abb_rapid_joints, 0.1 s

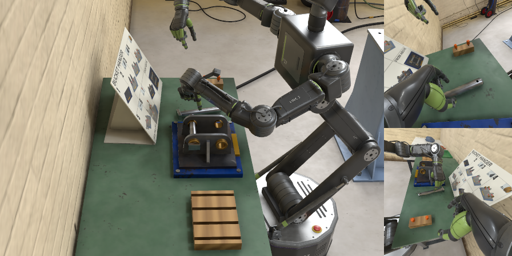R joints 93 74 -78 94 128 -79 -15, 422 -298 1036, -33 31 -89, 70 71 -1, 41, tips 15 8 124, 15 85 126, 6 44 74, -10 40 66, -22 39 60. L joints 72 15 -64 74 99 -81 -30, 466 -36 909, -27 0 -96, -2 100 0, 28, tips 15 -17 124, 15 -76 125, 6 -43 74, -10 -40 66, -22 -39 60. Torso joints 362. Base. Camera 1008 1538 2072, -25 -75 -61, -96 29 3
T_ROB_R: MoveAbsJ [93.5,73.9,-78.4,93.7,127.9,-79.2,-14.9], vmax, fine, tool0;
T_ROB_R: g_MoveTo 41.4;
T_ROB_R: Set_thumb [14.8,8.2,124.3];
T_ROB_R: Set_index [15.1,85.5,125.5];
T_ROB_R: Set_middle [6.1,43.5,74.2];
T_ROB_R: Set_ring [-10.0,39.9,65.9];
T_ROB_R: Set_little [-21.6,39.1,59.6];
T_ROB_L: MoveAbsJ [71.6,15.3,-64.1,74.4,99.0,-81.1,-30.0], vmax, fine, tool0;
T_ROB_L: g_MoveTo 27.6;
T_ROB_L: Set_thumb [15.0,-17.2,123.9];
T_ROB_L: Set_index [15.1,-76.3,125.3];
T_ROB_L: Set_middle [6.1,-43.4,74.4];
T_ROB_L: Set_ring [-10.0,-40.0,66.4];
T_ROB_L: Set_little [-21.6,-38.9,60.0];
Set_torso [362.0];
Set_base [0.0,0.0,0.0];

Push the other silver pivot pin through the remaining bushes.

T_ROB_R: Set_thumb [15.0,8.2,124.4];
T_ROB_R: Set_index [15.1,85.7,125.5];
T_ROB_R: Set_middle [6.3,43.5,74.3];
T_ROB_R: Set_ring [-10.1,39.9,66.0];
T_ROB_R: Set_little [-21.0,39.1,59.1];
T_ROB_L: MoveAbsJ [71.5,15.1,-64.2,73.9,99.0,-81.3,-30.7], vmax, fine, tool0;
T_ROB_L: g_MoveTo 28.0;
T_ROB_L: Set_thumb [15.2,-17.1,123.9];
T_ROB_L: Set_index [15.0,-76.6,125.3];
T_ROB_L: Set_middle [6.0,-44.2,74.1];
T_ROB_L: Set_ring [-9.8,-40.1,66.8];
T_ROB_L: Set_little [-21.4,-38.9,60.1];
Set_base [0.0,0.1,0.0];
